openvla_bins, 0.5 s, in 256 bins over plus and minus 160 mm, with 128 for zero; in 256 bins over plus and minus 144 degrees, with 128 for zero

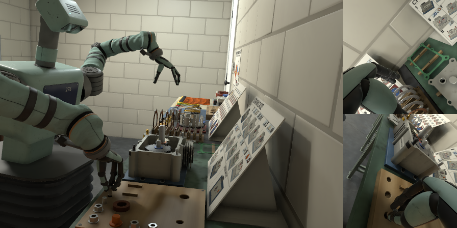R -158 185 786, -6 98 18, 60 -11 79, 2, tips 13 30 105, 18 46 106, 3 44 105. L -23 -140 1349, -6 98 18, -99 -8 11, 81, tips 13 10 103, 18 -89 104, 3 -90 105. Camera 1241, 6 -98 -18

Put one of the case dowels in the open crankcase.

128 121 126 128 128 128 0 128 128 128 128 128 128 128 128 128 128 128 128 128 128 128 255 128 128 128 128 128 128 128 128 128
